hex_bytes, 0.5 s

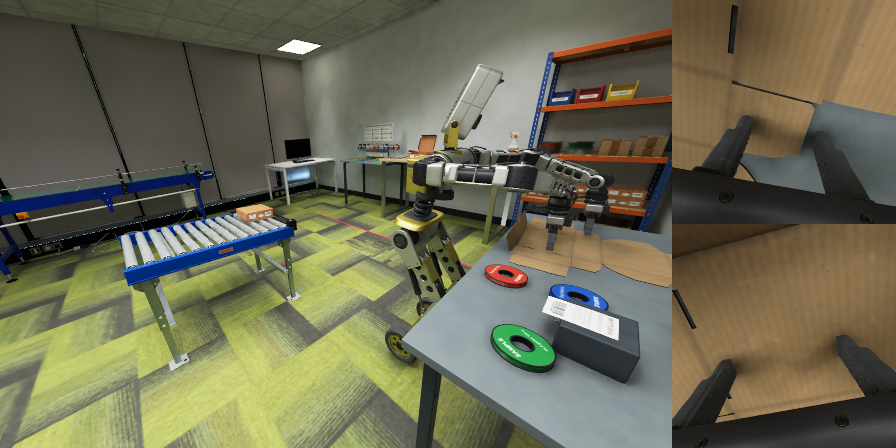R 834 467 863, 4 100 -5, 69 1 72, 99. L 1058 464 951, -1 100 -8, 69 6 72, 60. Base. Camera 1282, -2 36 93, 100 6 0

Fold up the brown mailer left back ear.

80180682D80B7F77FB1748007C5839800800800739800800800
